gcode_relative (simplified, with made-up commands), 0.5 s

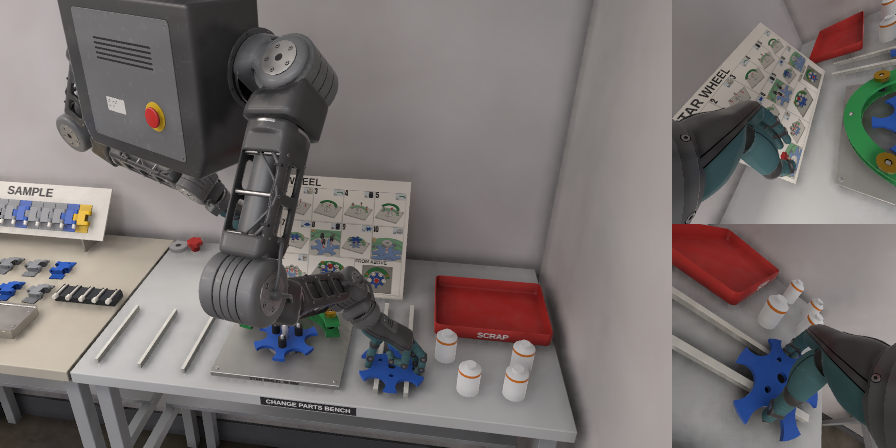R 198 -354 12, 0 -1 -100, 47 -88 0, 89, tips 15 -6 125, 24 99 126, 6 96 125, -10 40 66. L 221 80 141, 0 0 -100, -94 35 0, 25, tips 15 -27 124, 23 -67 126, 7 -67 126, -10 -40 66. Base. Camera -622 -822 860, 70 53 -48, 60 -80 0

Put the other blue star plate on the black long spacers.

T1 G91 G1 X-0.4 Y2.1 Z27.4 A0.0 B0.0 C6.0 S68.1
T1 M100 (thumb) 0.3 25.1 3.2
T1 M100 (index) -1.2 -13.2 3.4
T1 M100 (middle) 0.1 -9.7 0.0
T1 M100 (ring) 0.0 -0.2 -3.8
T2 G91 G1 X0.0 Y0.0 Z0.0 A0.0 B0.0 C0.0 S25.3
